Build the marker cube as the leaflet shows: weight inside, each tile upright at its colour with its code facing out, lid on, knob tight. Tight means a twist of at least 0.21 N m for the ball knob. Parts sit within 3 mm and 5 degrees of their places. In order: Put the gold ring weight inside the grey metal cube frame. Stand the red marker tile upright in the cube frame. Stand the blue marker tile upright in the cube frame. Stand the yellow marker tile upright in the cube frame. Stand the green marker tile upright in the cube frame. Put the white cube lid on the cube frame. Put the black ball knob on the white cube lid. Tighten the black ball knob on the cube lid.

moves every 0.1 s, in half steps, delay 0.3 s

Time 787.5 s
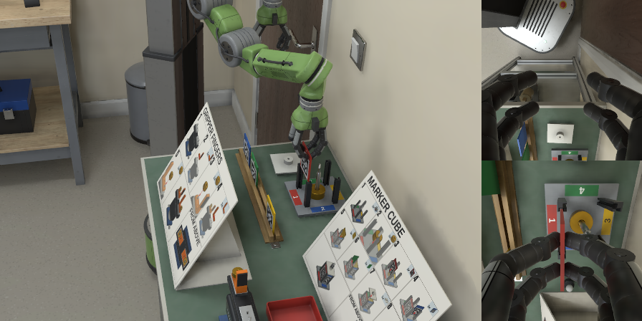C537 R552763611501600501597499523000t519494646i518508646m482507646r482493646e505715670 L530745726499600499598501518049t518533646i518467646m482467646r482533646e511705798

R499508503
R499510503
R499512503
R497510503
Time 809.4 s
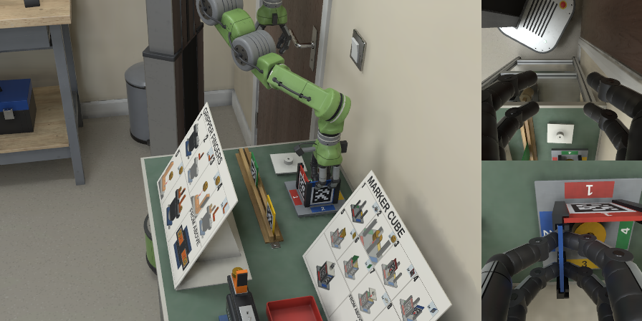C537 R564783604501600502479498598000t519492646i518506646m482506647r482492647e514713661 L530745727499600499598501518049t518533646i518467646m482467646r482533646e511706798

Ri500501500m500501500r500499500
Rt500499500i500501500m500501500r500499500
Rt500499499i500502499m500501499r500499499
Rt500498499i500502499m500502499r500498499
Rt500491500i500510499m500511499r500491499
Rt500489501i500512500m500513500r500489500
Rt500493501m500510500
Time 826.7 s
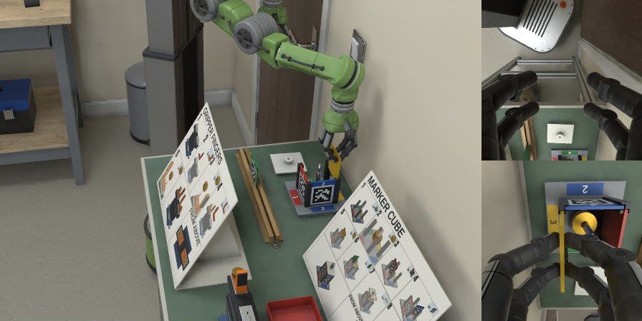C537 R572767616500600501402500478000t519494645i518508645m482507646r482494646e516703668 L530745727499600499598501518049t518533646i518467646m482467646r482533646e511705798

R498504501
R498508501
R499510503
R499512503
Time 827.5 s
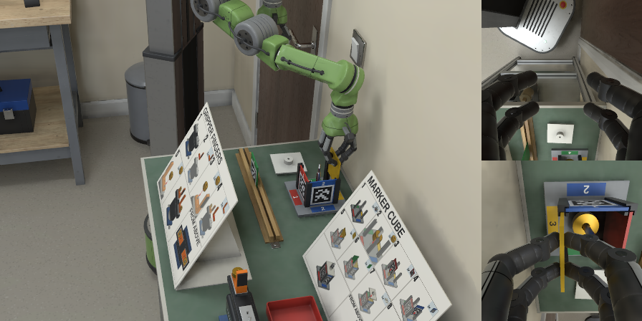C537 R572771616500600501402500478000t519494645i518508645m482507646r482494646e516705668 L530745727499600499598501518049t518533646i518467646m482467646r482533646e511705798

R499522503
R499522503
R499520503
R499518503
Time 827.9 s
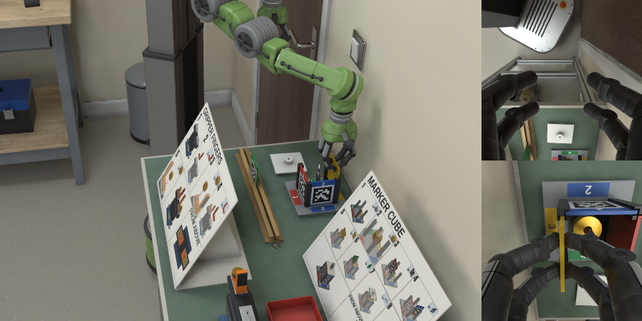C537 R572776616500600501402500478000t519494645i518508645m482507646r482494646e516706668 L530745727499600499598501518049t518533646i518467646m482467646r482533646e511705798

R499518503
R499516503
R499512503
R499506503
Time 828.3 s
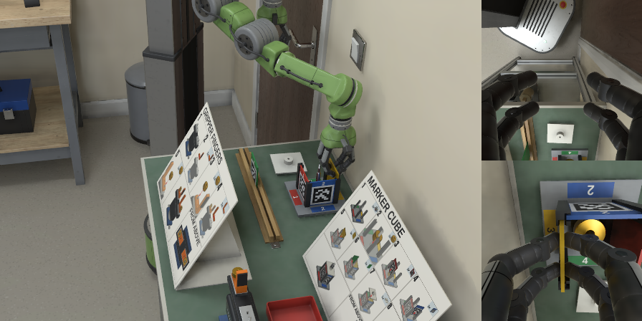C537 R572781616500600501402500478000t519494645i518508645m482507646r482494646e516708668 L530745727499600499598501518049t518533646i518467646m482467646r482533646e511705798

R499504503
hold
hold
Rt500515492i500477488m500476488r500524487
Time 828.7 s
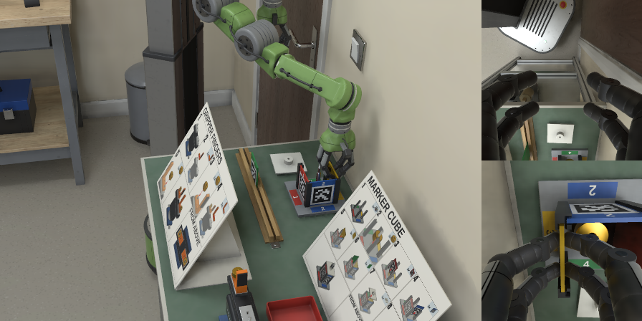C537 R572783616500600501402500478000t519494645i518508645m482507646r482494646e516708668 L530745727499600499598501518049t518533646i518467646m482467646r482533646e511705798

Rt500505498i500492497m500491497r500509497
Rt500499500i500501500m500501500r500499500
Rt500499500
Rt500498499i500501499m500501499r500499499
Rt500498499i500501499m500501499r500498499
Rt500494500i500505500m500506500r500493500
Rt500489501i500513501m500512500r500487500
Ri500511501r500489500
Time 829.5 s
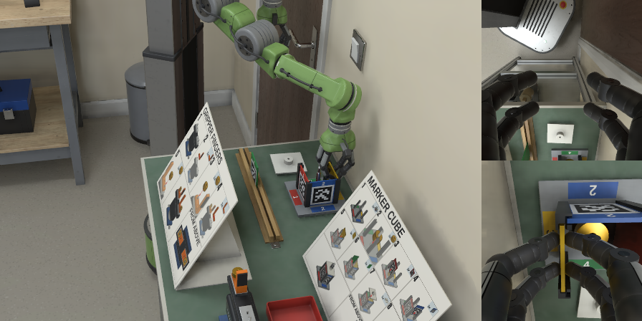C537 R572783616500600501402500478003t519491645i518510646m482510647r482492646e516709668 L530745727499600499598501518049t518533646i518467646m482467646r482533646e511705798

Ri500506500m500506500
Rt500497500i500501500
hold
hold
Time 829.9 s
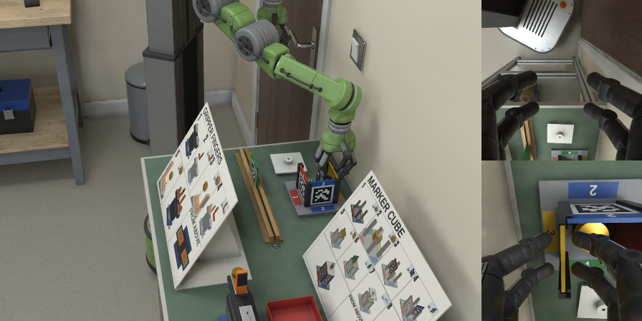C537 R572783616500600501402500478024t519481646i518521646m482520646r482480646e516709668 L530745727499600499598501518049t518533646i518467646m482467646r482533646e511705798

hold
hold
Re500512500
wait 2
R501492502
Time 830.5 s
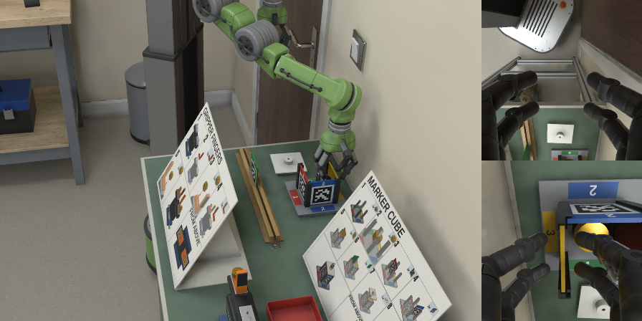C537 R572783616500600501402500478026t519479646i518521646m482521646r482479646e516709668 L530745726499600499598501518049t518533646i518467646m482467646r482533646e511705798

R499490503
R499482503
R498478501
R498470501
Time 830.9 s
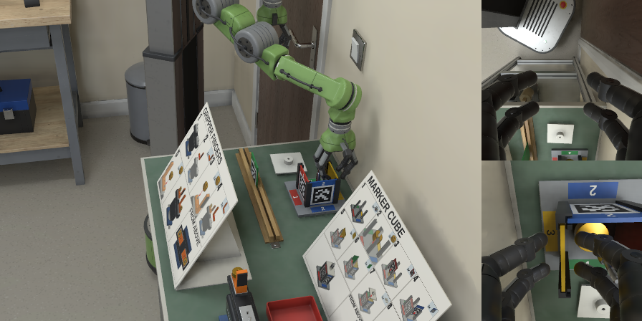C537 R572782616500600501402500478026t519479646i518521646m482521646r482479646e516710668 L530745727499600499598501518049t518533646i518467646m482467646r482533646e511705798

R498464501
R492458506
R482454508
R468460512
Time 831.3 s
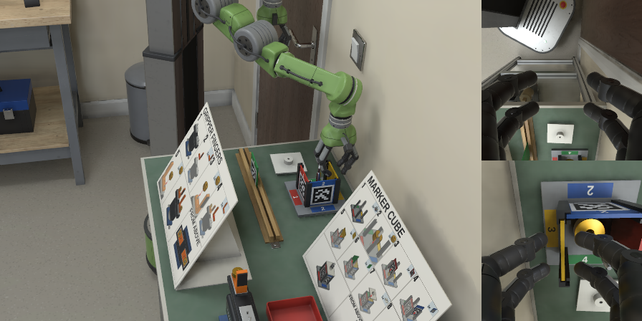C537 R572777616501600501402501478026t519479646i518521646m482521646r482479646e516708668 L530745727499600499598501518049t518533646i518467646m482467646r482533646e511705798

R457472516
R447486518
R442496518
R441502516
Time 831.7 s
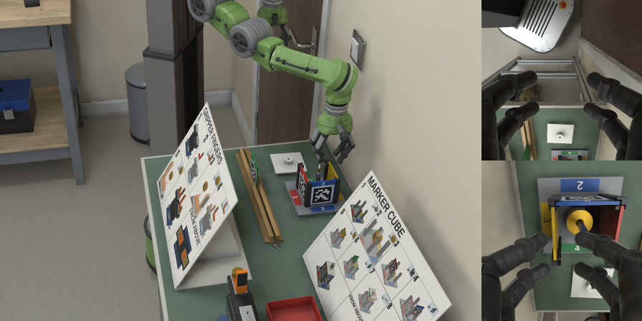C537 R566769618501600501402501478026t519479646i518521646m482521646r482479646e511708672 L530745727499600499598501518049t518533646i518467646m482467646r482533646e511705798

R441504514
R442504514
R442504514
R441504514
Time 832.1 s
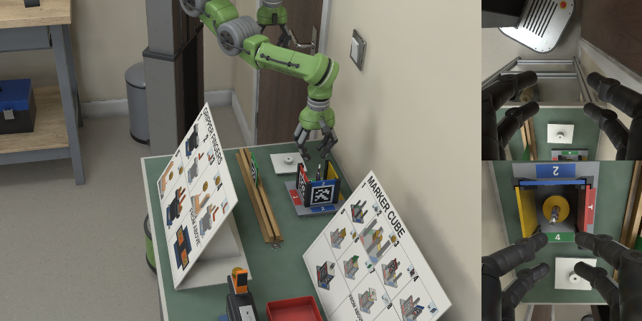C537 R554769621501600501402501478026t519479646i518521646m482521646r482479646e502710678 L530745727499600499598501518049t518533646i518467646m482467646r482533646e511705798

R439504515
R441506514
R440506513499502503500
R441506512
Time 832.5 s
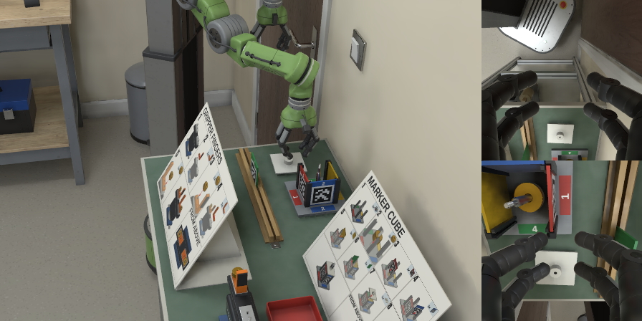C537 R542770624501600501402501478026t519479646i518521646m482521646r482479646e494712684 L530745727499600499598501518049t518533646i518467646m482467646r482533646e511705798

R444508513
R446510512
R448512511
R456514509
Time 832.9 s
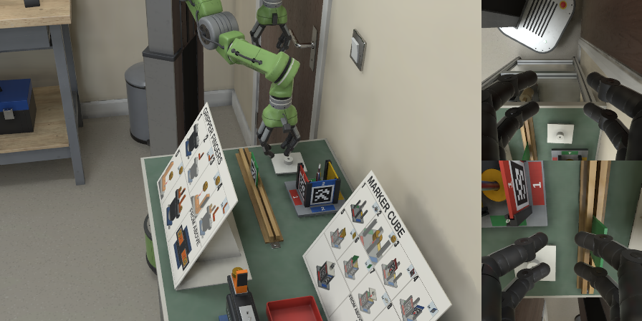C537 R530771626500600500402500479026t519479646i518521646m482521646r482479646e488713691 L530745727499600499598501518049t518533646i518467646m482467646r482533646e511705798

R465518505
R473518504
R481512502
R487508501
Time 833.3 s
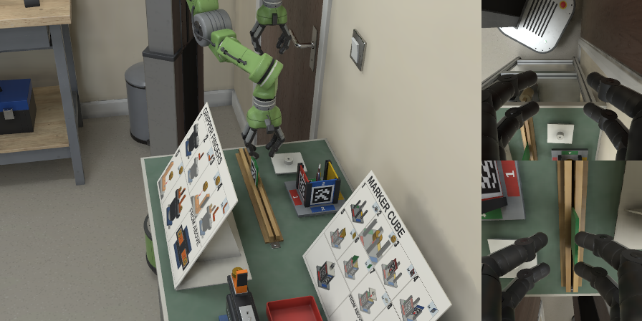C537 R520775628500600500402500479026t519479646i518521646m482521646r482479646e484713696 L530745727499600499598501518049t518533646i518467646m482467646r482533646e511705798

R490506502
hold
R496500502
R498500501
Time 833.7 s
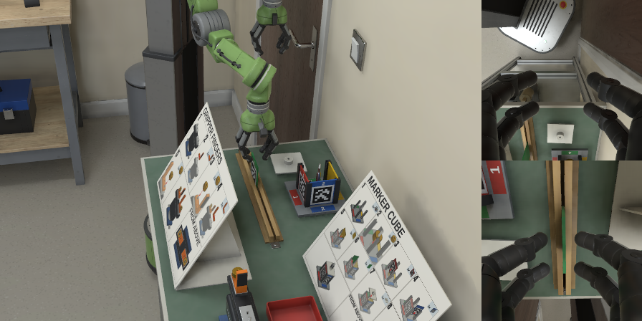C537 R517777628500600500402500479026t519479646i518521646m482521646r482479646e483714697 L530745727499600499598501518049t518533646i518467646m482467646r482533646e511705798

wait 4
R501500502
hold
hold
hold
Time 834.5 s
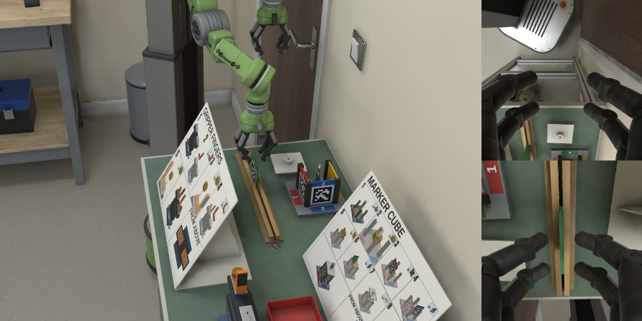C537 R517777628500600500402500479026t519479646i518521646m482521646r482479646e483714697 L530745727499600499598501518049t518533646i518467646m482467646r482533646e511705798

R498502501
R498506501
R498510501
R498514501
R499516503
